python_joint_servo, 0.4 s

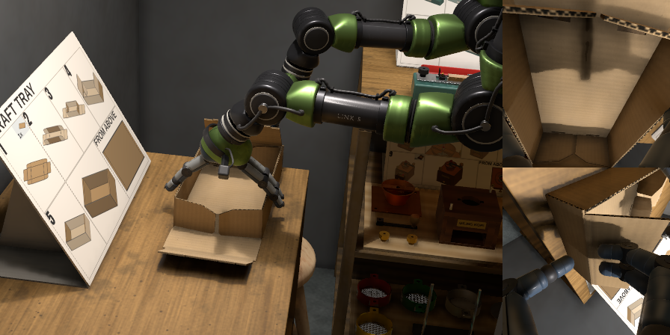R joints -13 -6 100 -4 -78 -58, 500 -60 891, 41 60 -69, 5 73 68, 26, tips 0 -22 130, 12 21 130, -12 21 131. L joints -10 2 88 1 -50 -169, 541 122 855, 0 -14 -99, 100 -2 0, 126, tips 0 101 128, 12 -100 130, -12 -97 132. Torso joints 743. Camera 404 1418 1642, 6 -87 -48, -99 -10 6
right.servo_j([-0.230, -0.107, 1.741, -0.073, -1.362, -1.015])
right.gripper.move(0.026)
right.move_thumb(0.000, -0.022, 0.130)
right.move_index(0.012, 0.021, 0.130)
right.move_middle(-0.012, 0.021, 0.131)
left.servo_j([-0.167, 0.042, 1.535, 0.017, -0.864, -2.948])
left.gripper.move(0.126)
left.move_thumb(0.000, 0.101, 0.128)
left.move_index(0.012, -0.100, 0.130)
left.move_middle(-0.012, -0.097, 0.132)
torso.move(0.743)

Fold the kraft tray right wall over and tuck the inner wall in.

right.servo_j([-0.347, -0.063, 1.672, -0.192, -1.391, -0.905])
right.gripper.move(0.027)
right.move_index(0.012, 0.023, 0.132)
left.servo_j([-0.168, 0.045, 1.516, 0.015, -0.856, -2.944])
left.move_thumb(0.000, 0.100, 0.129)
left.move_middle(-0.012, -0.092, 0.136)
